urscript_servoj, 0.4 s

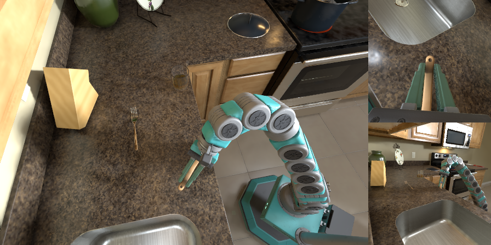R joints -32 11 8 2 26 38 119, 546 337 984, 9 68 -73, 98 5 17, 17. Torso joints 215. Camera 472 427 1575, 29 -39 -87, -82 -57 -2
servoj([-0.5608, 0.1885, 0.1454, 0.0348, 0.4459, 0.6615, 2.0771])
rq_move(202)
set_torso([0.215])

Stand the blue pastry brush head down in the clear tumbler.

servoj([-0.5414, 0.1829, 0.1626, 0.0321, 0.4303, 0.6337, 2.0803])
rq_move(254)
